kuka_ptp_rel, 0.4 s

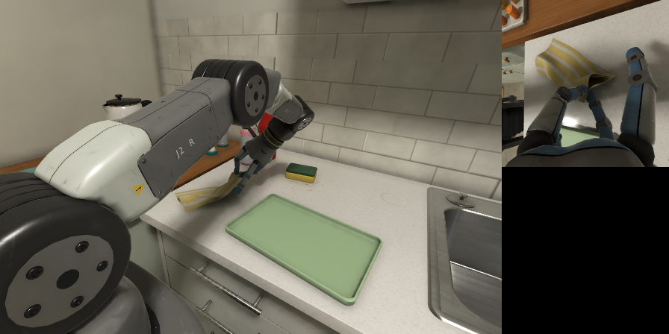R joints -1 64 50 37 83 44, 494 140 71, -22 59 -78, 52 -61 -61, 0, tips 0 -4 123, 75 0 122, 0 7 125, -83 0 119. Torso joints 278. Camera -10 -222 384, 76 49 -43, 55 -84 2

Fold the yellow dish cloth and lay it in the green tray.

PTP_REL {A1 2.24, A2 1.44, A3 1.78, A4 0.03, A5 -1.73, A6 4.02}
GRIP(0.1)
